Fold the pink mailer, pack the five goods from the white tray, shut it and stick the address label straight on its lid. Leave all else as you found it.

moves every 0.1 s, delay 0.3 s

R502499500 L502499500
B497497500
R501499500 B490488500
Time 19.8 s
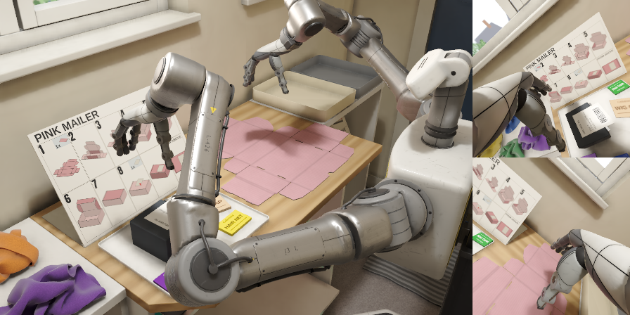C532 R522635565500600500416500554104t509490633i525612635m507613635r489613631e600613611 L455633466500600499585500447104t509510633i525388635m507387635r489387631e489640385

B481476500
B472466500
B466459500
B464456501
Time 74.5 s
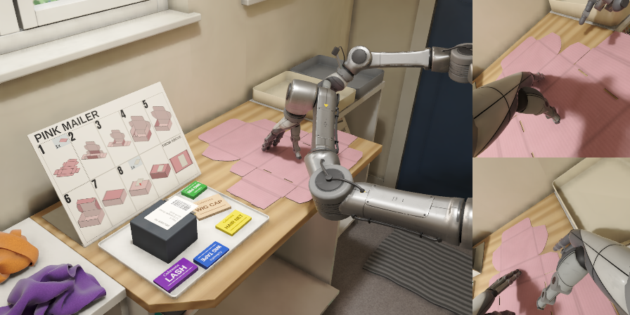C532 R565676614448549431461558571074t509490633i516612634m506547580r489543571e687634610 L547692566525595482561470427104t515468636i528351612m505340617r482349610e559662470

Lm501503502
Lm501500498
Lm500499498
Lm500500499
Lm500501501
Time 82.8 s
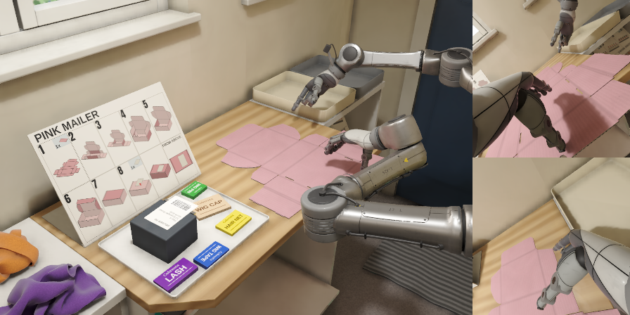C532 R559676622445549433464558573074t509490633i516612634m506547580r489543571e679637608 L586689549481596521565528430104t509510633i525388635m506388636r489386632e553666457

hold
hold
L500501499
L500503499
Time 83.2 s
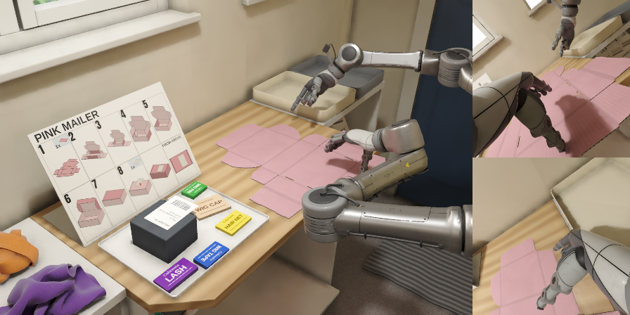C532 R558676623445549433464558573074t509490633i516612634m506547580r489543571e679637608 L586689550478595524565532431104t509510633i525388635m506388636r489386632e553667457

L501505499
L501505499
L500504499
L500504499
L500503499
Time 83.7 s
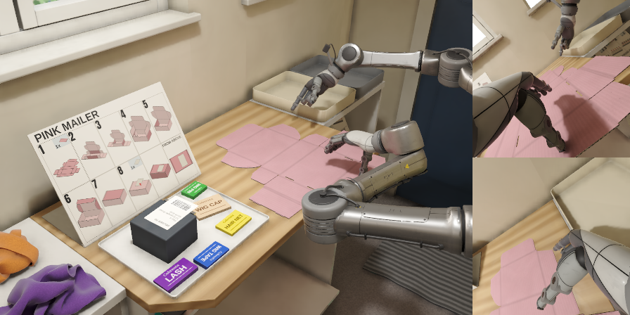C532 R558676623445549433464558573074t509490633i516612634m506547580r489543571e679637608 L586691551479595524565532431104t509510633i525388635m506388636r489386632e553669457

L500503499t500499500
L500503499
L500503498
L500503499
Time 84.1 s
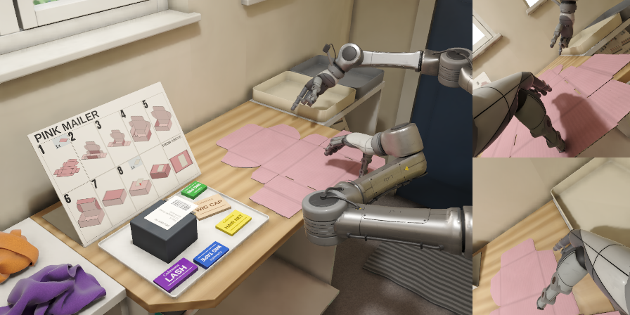C532 R558676623445549433464558573074t509490633i516612634m506547580r489543571e679637608 L586692551479595524565532431104t509511633i525388635m506388636r489386632e553669457

L500503499
L500503499t500498501e500499499
L500502499
L500502499
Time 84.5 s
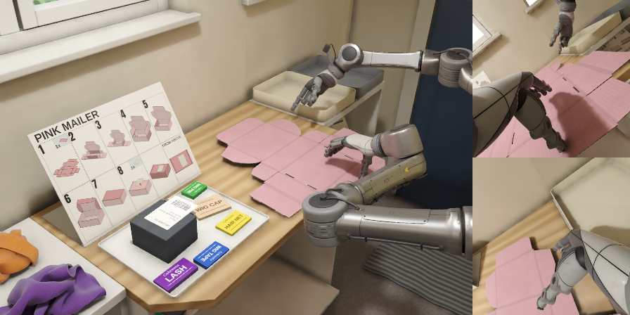C532 R558676623445549433464558573074t509490633i516612634m506547580r489543571e679637608 L586693551479595523565531431104t509511632i525388635m506388636r489386632e554670457

hold
L500502499t500499500
hold
hold
